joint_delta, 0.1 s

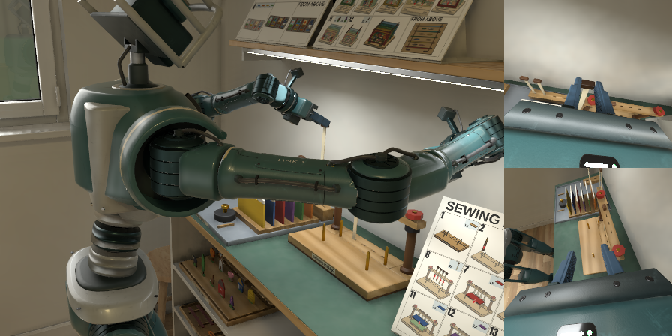R joints 90 43 -81 62 137 -84 -77, 563 -185 299, -7 79 -60, 99 10 1, 47. L joints 78 45 -64 120 31 -90 67, 560 187 345, 88 8 -48, 9 -100 -1, 25. Torso joints 451. Base. Camera -128 -950 615, 37 88 -30, 92 -38 2

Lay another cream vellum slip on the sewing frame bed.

R502500500500500499501500 L538407490461495440513475 T498 B500500500
